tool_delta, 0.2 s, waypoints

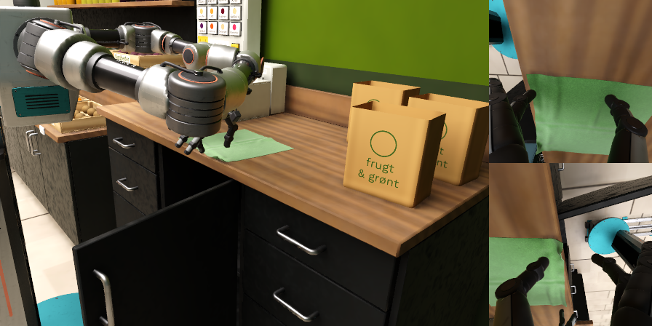R -76 328 1042, -10 99 11, -77 -1 -64, 67, tips 0 -44 145, 23 102 129, 0 41 146, -23 102 129. L -140 343 1290, 5 100 -7, 79 0 62, 110, tips 0 65 145, 23 -101 130, 0 -62 147, -23 -103 129. Base. Camera 1264, 1 34 94, 100 -2 0

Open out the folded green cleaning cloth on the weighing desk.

R495469499500502502497t500501500i500500499m500499500r500500499 L494510492501500500484t500493500i500499499m500512500r500500500 B500500500
